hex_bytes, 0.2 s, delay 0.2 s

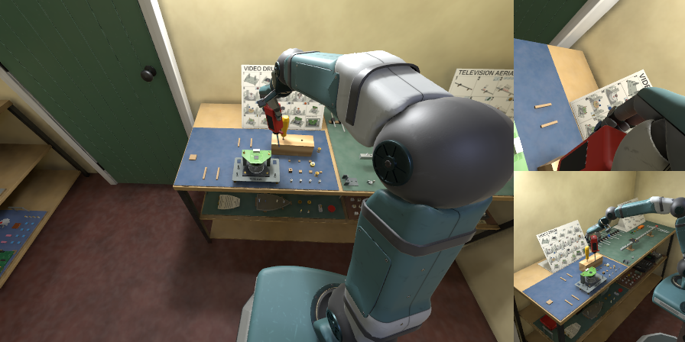R 48 434 569, 15 99 5, -43 2 90, 35, tips 2 19 123, 21 66 125, 5 72 126. Base. Head 10 53. Camera 729, 0 80 60, 100 0 0

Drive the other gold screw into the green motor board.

8B785778381187F847C96800800800800800800800800800800800800800800
